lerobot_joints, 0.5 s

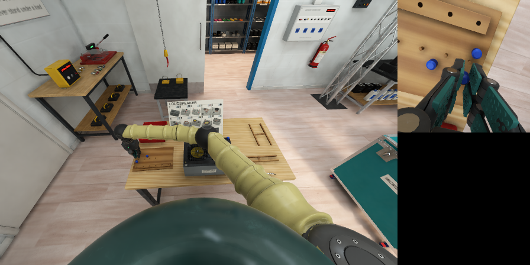R joints 68 -11 90 66 -112 -85 -101, 667 374 59, 0 -1 -100, 1 100 -1, 11. Torso joints 814. Base. Head -5 48. Camera 129 -5 841, 67 -6 -74, -9 -100 0
{"j1.pos": 67.5, "j2.pos": -11.3, "j3.pos": 89.5, "j4.pos": 65.6, "j5.pos": -111.9, "j6.pos": -85.1, "j7.pos": -101.4, "grip.pos": 9, "t1.pos": 814.2, "forward.pos": 0.0, "left.pos": 0.0, "turn_left.pos": 0.0, "pan.pos": -5.0, "tilt.pos": 48.0}

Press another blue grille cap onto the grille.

{"j1.pos": 69.8, "j2.pos": 2.7, "j3.pos": 91.6, "j4.pos": 87.3, "j5.pos": -110.1, "j6.pos": -90.2, "j7.pos": -94.1, "grip.pos": 0, "t1.pos": 814.4, "forward.pos": 0.0, "left.pos": 0.0, "turn_left.pos": 0.0, "pan.pos": -4.9, "tilt.pos": 48.0}
